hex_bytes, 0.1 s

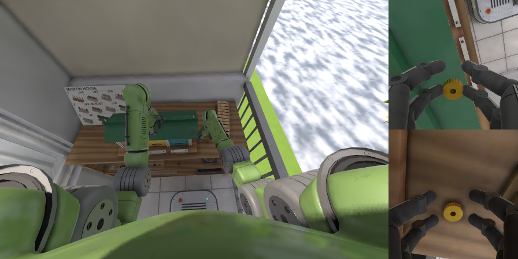R 90 860 434, 0 100 0, 95 0 30, 40, tips 19 -28 146, 18 28 146, -18 28 147, -18 -28 147. L -213 607 355, 0 100 0, -28 0 -96, 19, tips 19 18 147, 18 -17 146, -18 -19 147, -18 20 147. Base. Camera 893, 0 86 50, 100 0 0

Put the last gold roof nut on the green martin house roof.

7FF80583E800800800AF0800800800800800800800800800800800800800800800800800800D9280080080080080080080080D8008007F3800800800800
